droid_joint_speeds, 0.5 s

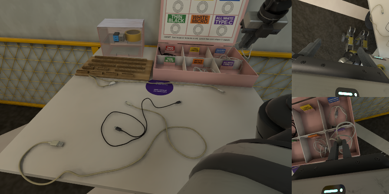R joints 68 113 -59 87 -92 77 25, 273 -699 152, 29 -32 -90, -74 -67 0, 13. L joints 19 147 14 91 152 -115 14, 234 330 411, 0 0 -100, 0 -100 0, 110. Torso joints 234. Base. Head -40 42. Camera 104 -54 364, 57 -48 -67, -64 -77 0

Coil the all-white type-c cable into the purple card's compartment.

[0.02, -0.08, -0.13, 0.07, -0.02, -0.01, 0.14, 0.94, 0.00, 0.00, 0.00, 0.00, 0.00, 0.00, 0.00, 0.00, -0.001, 0.000, 0.000, 0.000, 0.00, 0.00]
